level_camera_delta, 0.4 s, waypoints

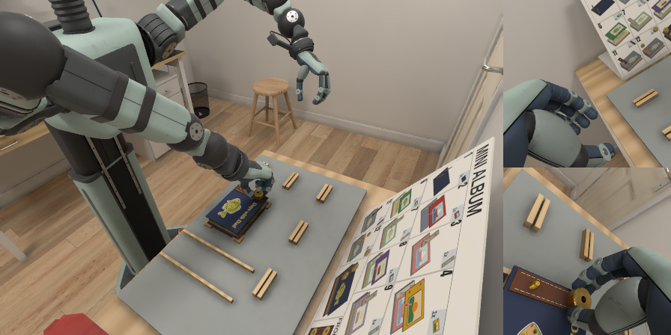R -25 481 492, 0 100 0, 86 0 51, 16, tips 8 25 104, 20 51 104, 6 56 105, -8 34 48. L 121 341 686, -23 91 -35, -83 0 56, 30, tips 13 -18 104, 18 -61 105, 3 -61 105, -11 -61 102. Base. Camera 534, -5 63 77, 100 8 0

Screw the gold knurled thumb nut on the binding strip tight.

R502499499500492500501t499500500i500502500m500501500r500500501 L500500500500500500501t500500500i500500500m500500500r500500500 B500500500
